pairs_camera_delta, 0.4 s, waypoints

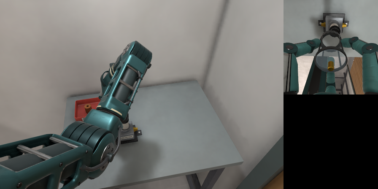R -78 51 696, 1 71 70, 95 21 -23, 47, tips 0 -32 151, 28 16 152, -27 16 151. Base. Camera 716, -1 -71 -71

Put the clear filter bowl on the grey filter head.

position x=+9 y=-3 z=+18 rotation rx=+0.0 ry=-7.2 rz=-7.3 grip=-15 thumb thumb_x=+0 thumb_y=+32 thumb_z=-16 index index_x=-40 index_y=-23 index_z=-27 middle middle_x=+38 middle_y=-22 middle_z=-26 | base forward=+0 left=+0 turn_left=+0.0
